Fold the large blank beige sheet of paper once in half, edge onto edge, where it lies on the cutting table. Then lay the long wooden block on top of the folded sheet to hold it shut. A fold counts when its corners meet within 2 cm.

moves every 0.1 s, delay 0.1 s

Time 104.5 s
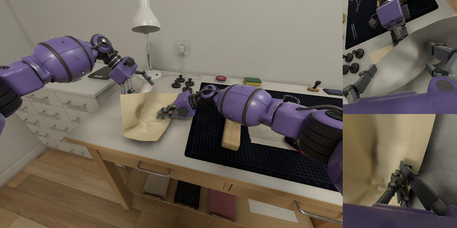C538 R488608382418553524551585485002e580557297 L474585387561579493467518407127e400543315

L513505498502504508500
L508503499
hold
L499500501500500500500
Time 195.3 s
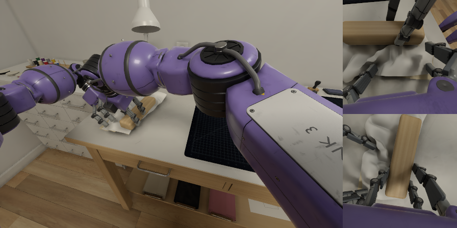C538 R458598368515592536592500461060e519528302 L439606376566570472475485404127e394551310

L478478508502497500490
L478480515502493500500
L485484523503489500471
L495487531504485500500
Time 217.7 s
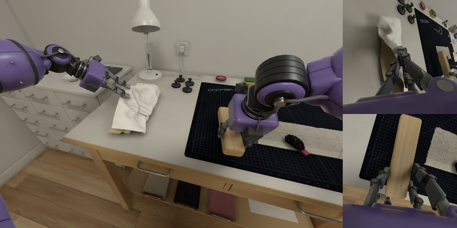C538 R549588328506593537598500482060e616514264 L448582387567567532573434483004e376530289

L518485493502499519500
L522481492503498524500
R501499499 L522484491503498524500
L523488492503497524500
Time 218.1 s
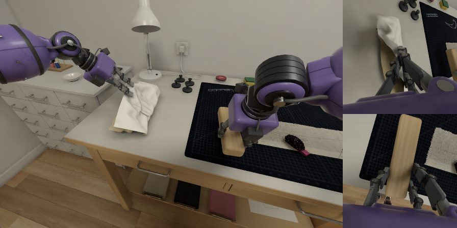C538 R549588328506593537598500482060e616514264 L455576384547581535588457482004e380527294

L524490492502497525500
L525492492502497525500
L524494492502497523500e536502535
L516497494501498514500
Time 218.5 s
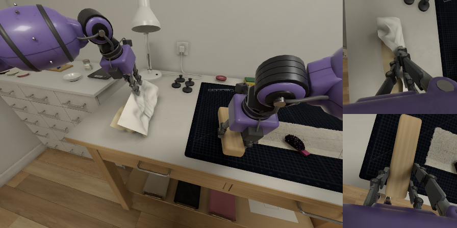C538 R549588328507593537598500482060e616514263 L466572381513591540599492485004e393529308

L505499497500499505500
hold
L499500500
R500499500
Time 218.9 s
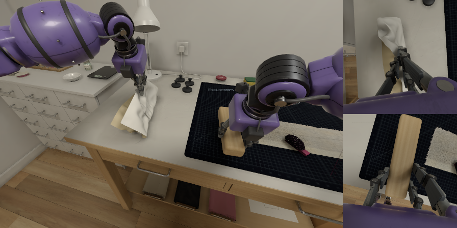C538 R549588328506593537598500482060e617514263 L468571379505591540599500487004e395529310

L501500500
hold
hold
hold
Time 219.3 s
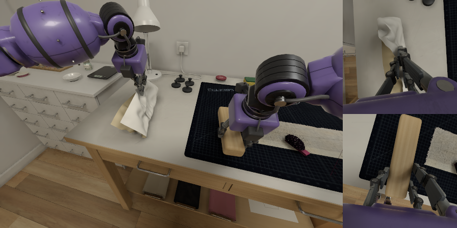C538 R549588328506593537598500482060e617514263 L469571379505591540599500487004e395529310

hold
hold
R505498497 L510501497501500505500
R511498495 L520502495501500510500
R515499494 L526502493501500512500
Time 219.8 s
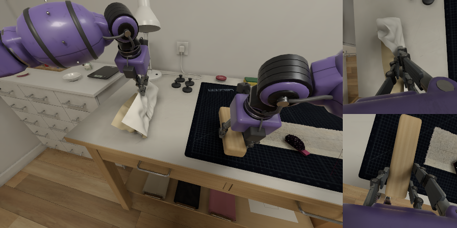C538 R552588327507593537598500482060e618514261 L473571378499591541599507487004e400530314

R515499494 L525503493502500513500
R513498494 L523505493502500514500
R512498494 L522507493502500514500
R513498494 L521508493502500515500e537494516
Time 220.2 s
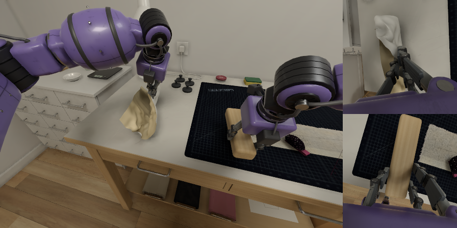C538 R557588324506593537598500482060e622514255 L483573375481588544595527487004e415531323

R514499495 L520510493502500515500e536489513
R514499494 L518510493502501514500e536490511
R513499494 L516513493502501513500e534492509
R513497495 L514513493502501512500e532491507
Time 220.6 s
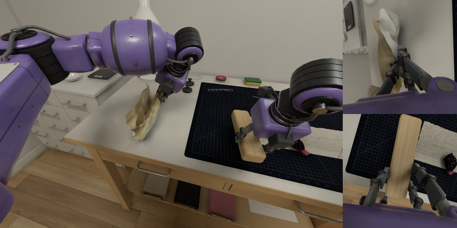C538 R563588322506593537598500482060e625515248 L491578372463580546587548488004e431527328

R512498495e504498487 L512513494501501510500e529492506
R507498496 L507508496501501506500e516494502
hold
hold
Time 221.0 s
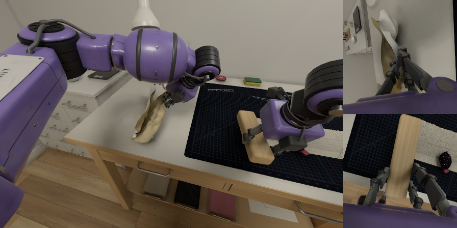C538 R567588321506593537598501482060e626514245 L494583371455575549582557488004e439525329

hold
hold
hold
R500498499
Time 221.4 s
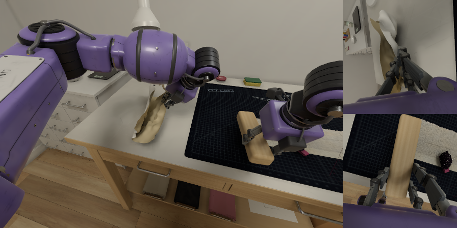C538 R567588321506593537598500482060e626514245 L494583371456575548582556488004e439525329

R500498499
L500500500
hold
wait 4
R505498498 L504507498500500504500e512497502
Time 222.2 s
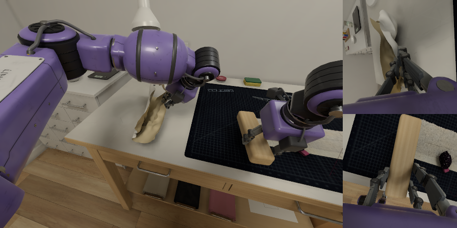C538 R567588320506593537598500482060e626514245 L494583371456575548582556488004e439525329

R511497497 L508514497501501507500e522494503
R514496496 L510516496501501508500e526495503
R513495497 L510514496501501507500e526495502
R512497496 L507516496501501506500e525496501
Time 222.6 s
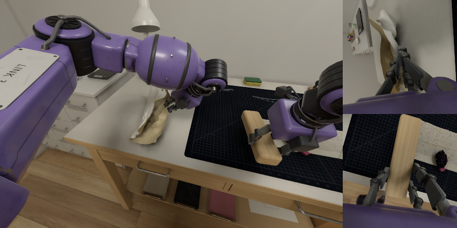C538 R572586319506593537598501482060e628514239 L498589369448569550575565488004e449523330

R512497496 L506515497501500505500e523495500
R512497496 L506514498501500505500
R512497497 L506513498500500504500
R507498498e501500493 L503508498500500502500e514492498
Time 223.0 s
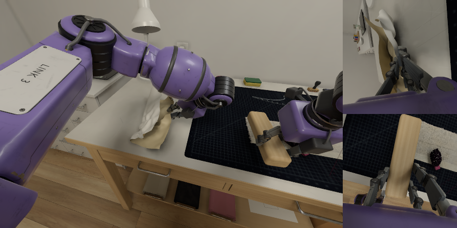C538 R577586318506593537598501482060e629514234 L500596369443565551570571488004e458524330

R502498499501500499500e500501497
hold
L499501499
R499498501
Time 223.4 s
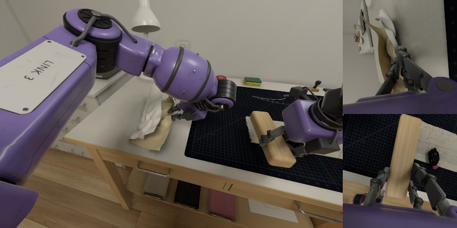C538 R578585317507593537598500482060e630514233 L501595368443564551569571489004e460520329

hold
hold
R499499501
hold
hold
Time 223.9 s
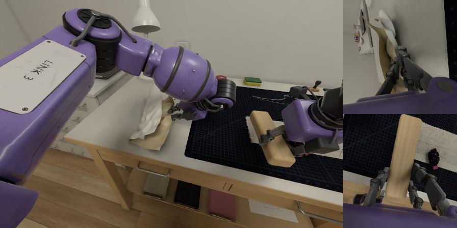C538 R577585318507593537598500482060e629514234 L501596368443564551570571488004e460520329

hold
R500499499
L502501499500500500518e504497499
L505504499e508498499
